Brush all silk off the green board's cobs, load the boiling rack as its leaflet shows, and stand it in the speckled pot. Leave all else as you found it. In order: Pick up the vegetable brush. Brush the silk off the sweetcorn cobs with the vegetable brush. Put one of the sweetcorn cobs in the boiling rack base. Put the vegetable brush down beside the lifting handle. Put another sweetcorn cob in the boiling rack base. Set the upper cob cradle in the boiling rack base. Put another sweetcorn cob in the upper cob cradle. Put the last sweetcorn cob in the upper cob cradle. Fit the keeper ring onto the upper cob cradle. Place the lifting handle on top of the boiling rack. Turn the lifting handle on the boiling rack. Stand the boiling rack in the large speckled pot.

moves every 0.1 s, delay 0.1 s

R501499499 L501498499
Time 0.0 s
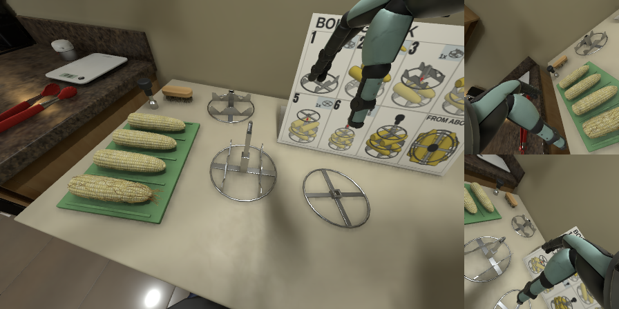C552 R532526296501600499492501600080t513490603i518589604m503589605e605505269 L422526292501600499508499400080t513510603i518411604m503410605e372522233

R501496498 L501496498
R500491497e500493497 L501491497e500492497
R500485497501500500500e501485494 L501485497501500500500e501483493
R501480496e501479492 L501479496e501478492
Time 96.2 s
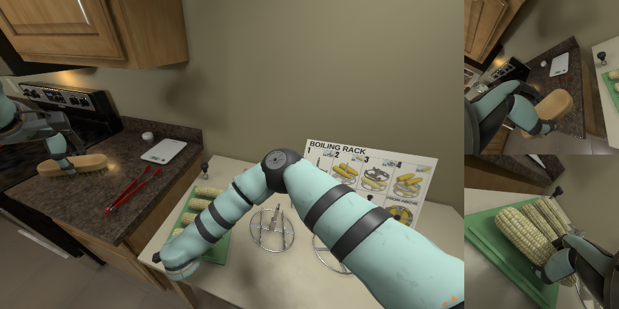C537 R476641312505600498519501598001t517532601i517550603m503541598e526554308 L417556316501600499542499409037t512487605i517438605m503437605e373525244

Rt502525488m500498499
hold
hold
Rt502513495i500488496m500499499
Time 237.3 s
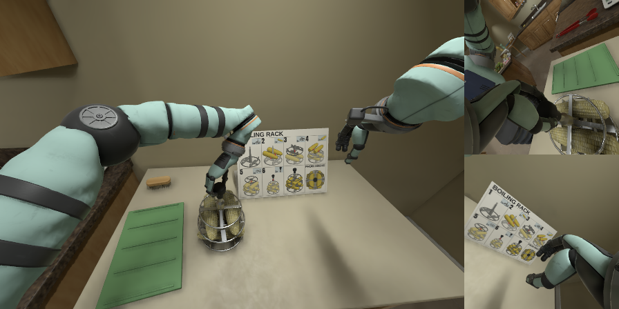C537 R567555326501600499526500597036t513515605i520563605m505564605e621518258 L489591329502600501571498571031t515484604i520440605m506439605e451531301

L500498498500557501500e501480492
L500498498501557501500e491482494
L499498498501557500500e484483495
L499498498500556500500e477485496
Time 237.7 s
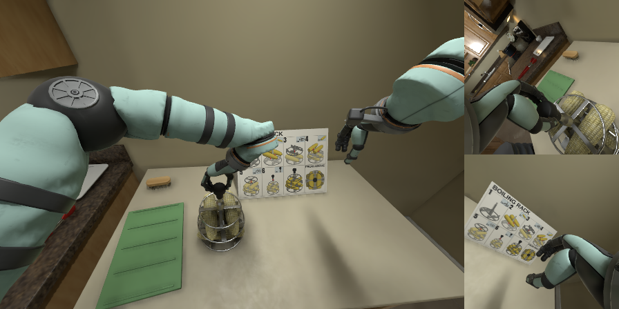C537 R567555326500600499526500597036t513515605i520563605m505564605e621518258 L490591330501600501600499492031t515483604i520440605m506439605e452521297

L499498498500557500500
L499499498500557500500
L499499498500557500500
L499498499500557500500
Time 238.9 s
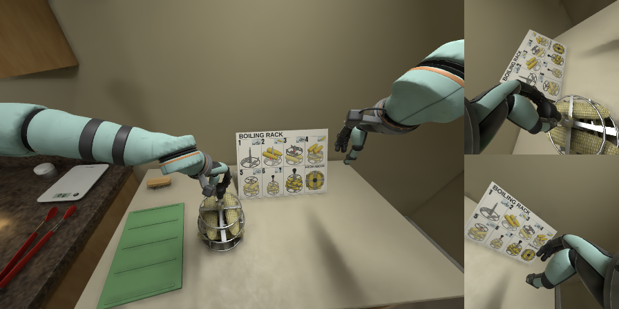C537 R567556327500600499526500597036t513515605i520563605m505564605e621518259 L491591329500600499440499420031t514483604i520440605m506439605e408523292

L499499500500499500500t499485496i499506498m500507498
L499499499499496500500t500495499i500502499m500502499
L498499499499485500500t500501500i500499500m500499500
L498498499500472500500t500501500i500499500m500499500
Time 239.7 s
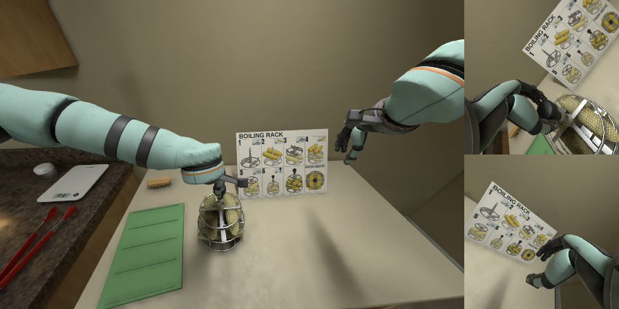C537 R567556327501600499526500597036t513515605i520563605m505564605e621518259 L491591330502600498506497400037t513487604i521437605m506436605e420518294

L499498498501446501500t500506500i499492500m500493500
L499498499501446502500i500495500
L499499498500447501500i500499500
L499499497500450501500
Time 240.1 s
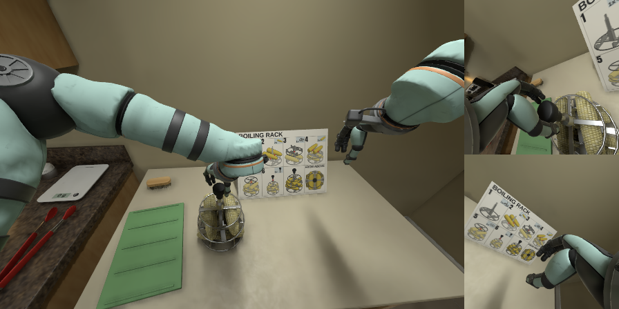C537 R567556327501600499526500597036t513515605i520563605m505564605e621518259 L490591330502600499578498437052t513493604i520429605m506429605e440516296

L499499498500470501500
L499498498500491500500
Lt499500500
L498499498500500500500
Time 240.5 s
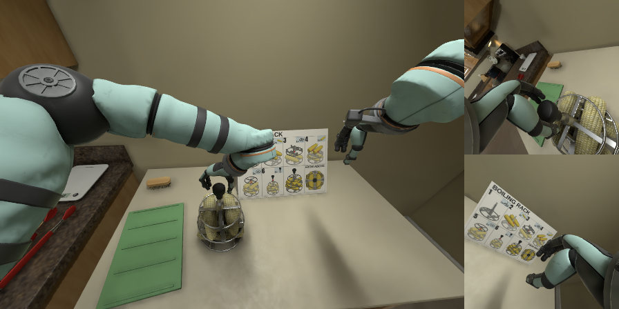C537 R567556327500600499526500597036t513515605i520563605m505564605e621518259 L489591329502600500596498470052t513493604i520428605m506429605e448518297

L499499499t500496500i500503500m500503500
L500499499500502500500t500491500i500509500m500508500
L500499499500505500500t500488500i500512500m500512500
L499499500500515500500t500488500i500512500m500512500
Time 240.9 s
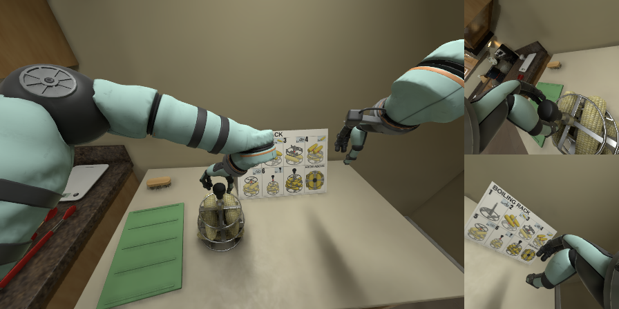C537 R567556327500600499526500597036t513515605i520563605m505564605e621518259 L490591330501600500595499468043t513489604i520433605m506433605e449518297

L498499500500527500500t500498500i500501500m499501500e485497499
L499499499500539500500t500493498i500502499m499501499e476496499
L500499499500546500500t501484497i499505499m499504498e470496498
L499499499500539499500t501480495i499509498m500508497
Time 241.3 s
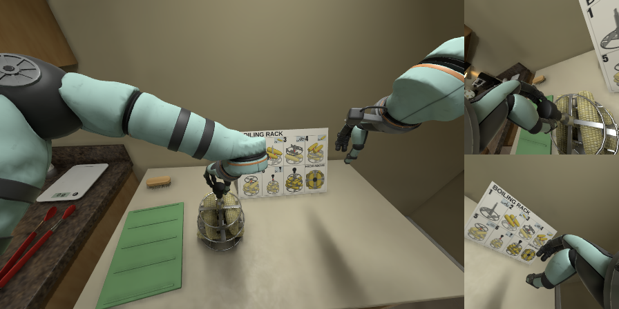C537 R567555326500600499526500597036t513515605i520563605m505564605e621518259 L490591330501600499576499435035t513485605i520438605m505437605e442516296

L498499499500529499500t500482496
L499499500500525500500t499480495i499511498m500510498
L499499500500525500500
L499499500500525499500
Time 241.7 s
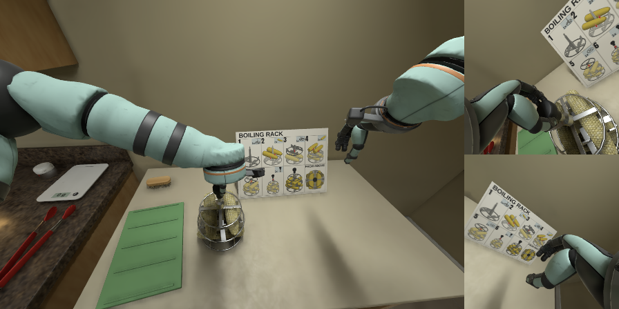C537 R567555326500600499526500597036t513515605i520563605m505564605e621518259 L491591330500600499530499405031t514483604i520439605m505439605e431515295

L499500499500524499500
L499500499500524500500
L499500499500523500500
L499500499500517499500t497480495
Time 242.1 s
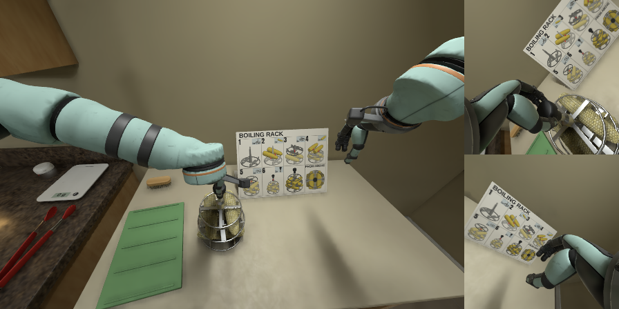C537 R567555326500600499526500597036t513515605i520563605m505564605e621518259 L491591329500600499493499400031t515483604i520439605m504440605e422517294

L499500499500511499500
L499499499500496500500t495480495
hold
hold
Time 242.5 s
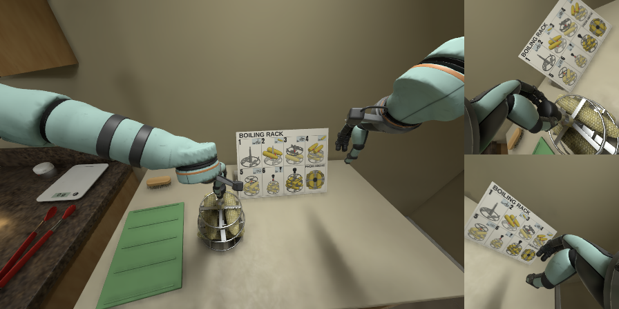C537 R567555326500600499526500597036t513515605i520563605m505564605e621518259 L491591329500600499487499401031t515483604i520439605m504439605e418518293

L499499499
L498499499500500500500
Lt497489498i499505499m501505499
L499499499500499500500t500499500i500501500m500501500
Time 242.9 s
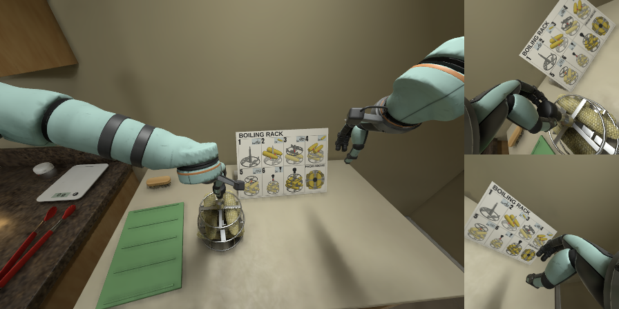C537 R567555326500600499526500597036t513515605i520563605m505564605e621518259 L491591329500600499488499401031t514483605i520439605m504439605e419517293

L498499499500493500500t500501500i500499500m500499500
L498499499500482500500t500501500i500498500m500498500
L498499499500471500500t500502500i500498500m500498500
L499499499500462500500t500502500i500497500m500497500
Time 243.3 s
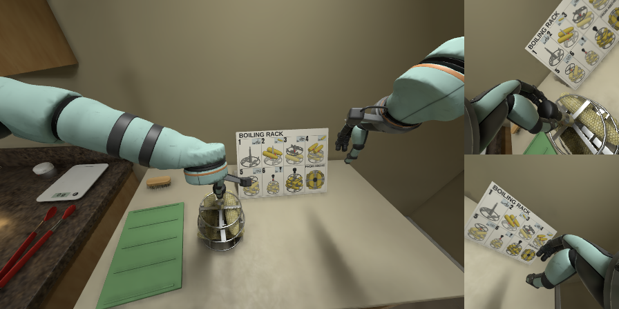C537 R567555326501600499526500597036t513515605i520563605m505564605e621518258 L491591330500600499507499400035t514486605i520437605m504438605e423516294

L499499499500456500500t500507500i500492500m500492500
L499499499500453500500t499508500i500492500m501492500
L498498498501453500500t499506500
L498498498501453501500
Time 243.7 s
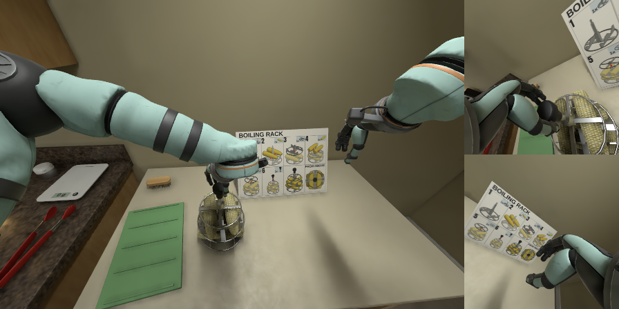C537 R567555326500600499526500597036t513515605i520563605m505564605e621518258 L490591330502600499568498427049t514492605i520430605m505430605e437515295

L498498498500462501500t499500500
L499498498500482500500
hold
hold
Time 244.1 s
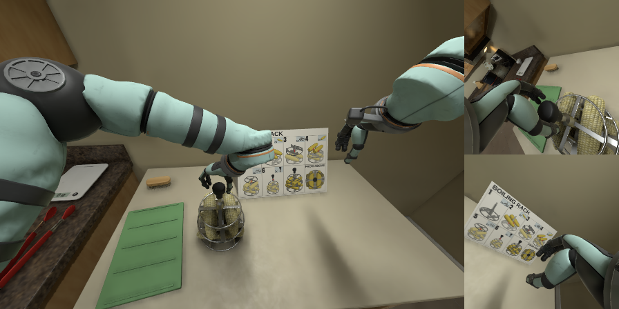C537 R567555326500600499526500597036t513515605i520563605m505564605e621518258 L489591329501600500593499463052t513493605i520429605m505429605e447517296

hold
hold
L501499500t500499500i500502500m500502500
L502499500t500493500i500508500m500508500
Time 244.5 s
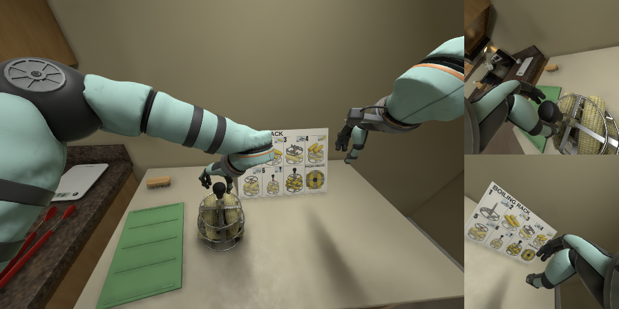C537 R567555326500600499526500597036t513515605i520563605m505564605e621518259 L489591330501600500593499463051t513493605i520429605m505429605e447517296

Lt500489500i500512500m500512500
L499498499i500512500m500512500
Lt500490500i500505500m500505500
Lt500500499m500501499
